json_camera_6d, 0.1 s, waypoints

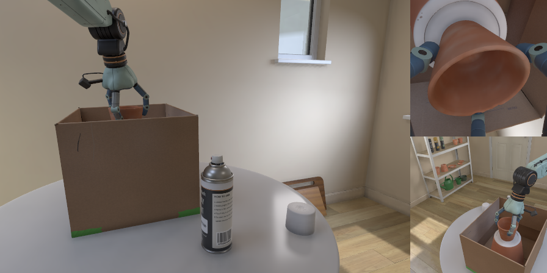R -235 -66 745, 3 85 52, 6 -52 85, 87, tips 0 -55 147, 44 25 146, -42 23 147. Camera 337, 0 -98 -21
{"arm": {"position": [-0.235, -0.066, 0.745], "rotation": [-0.998, -0.004, 0.068, 0.060, -0.522, 0.851], "gripper": 0.087, "thumb": [0.000, -0.055, 0.147], "index": [0.044, 0.025, 0.146], "middle": [-0.042, 0.023, 0.147]}}

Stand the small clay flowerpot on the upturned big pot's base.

{"arm": {"position": [-0.236, -0.064, 0.746], "rotation": [-0.998, -0.003, 0.068, 0.060, -0.521, 0.851], "gripper": 0.072, "thumb": [0.000, -0.041, 0.146], "index": [0.026, 0.015, 0.143], "middle": [-0.026, 0.014, 0.144]}}
